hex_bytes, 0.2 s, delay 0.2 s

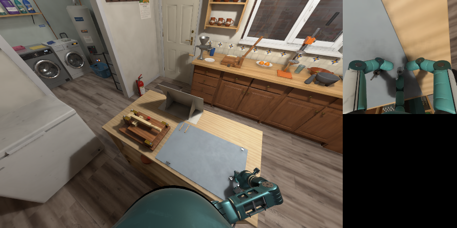R 402 796 164, 0 100 0, 9 0 -100, 32, tips 0 -24 136, 21 12 136, -21 12 136. Base. Head 2 46. Camera 801, 0 72 70, 100 0 0

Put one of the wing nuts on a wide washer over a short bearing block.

800800800800800800D8C8008207FF7E47F47FE81C7F47FF800800800800800
